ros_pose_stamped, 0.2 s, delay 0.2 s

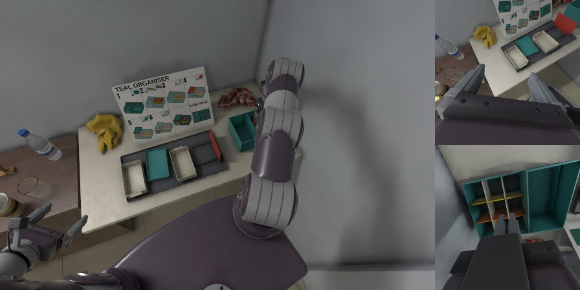R 437 -541 126, 0 0 -100, 17 99 1, 10. L 335 272 304, 66 -42 -63, -69 -67 -27, 94. Base. Head -30 59. Camera 1 -35 920, 44 -26 -86, -50 -87 0
right_pose: {position: {x: 0.4373, y: -0.5415, z: 0.1260}, orientation: {x: 0.084, y: 0.996, z: 0.003, w: 0.002}}
right_gripper: {position: 0.0099}
left_pose: {position: {x: 0.3350, y: 0.2722, z: 0.3042}, orientation: {x: 0.807, y: -0.404, z: 0.429, w: 0.046}}
left_gripper: {position: 0.0940}
base: {forward: 0.0000, left: 0.0000, turn_left: 0.000}
head: {pan: -0.524, tilt: 1.031}

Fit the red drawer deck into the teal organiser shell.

right_pose: {position: {x: 0.4375, y: -0.5433, z: 0.1258}, orientation: {x: 0.083, y: 0.997, z: 0.003, w: 0.001}}
left_pose: {position: {x: 0.3346, y: 0.2702, z: 0.3048}, orientation: {x: 0.807, y: -0.404, z: 0.429, w: 0.045}}
base: {forward: 0.0005, left: 0.0062, turn_left: -0.005}
